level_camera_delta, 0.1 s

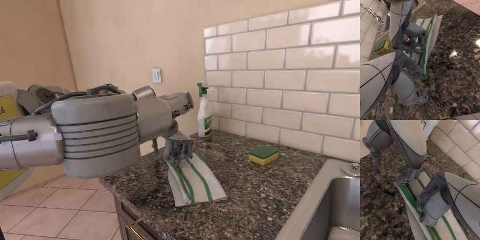R -35 359 657, -11 99 -10, 69 15 71, 0, tips 23 48 86, 19 52 134, 6 47 81, -11 43 72. L -96 352 751, -13 99 9, -82 -16 55, 49, tips 13 -18 134, 25 -83 136, 7 -84 135, -11 -84 131. Camera 1284, -2 28 96, 100 7 0

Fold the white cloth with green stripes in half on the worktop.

R500502492500500500500t500500500i500499500m500500500r500499500 L499502501500500501501t500500500i500499500m500499501r500500500
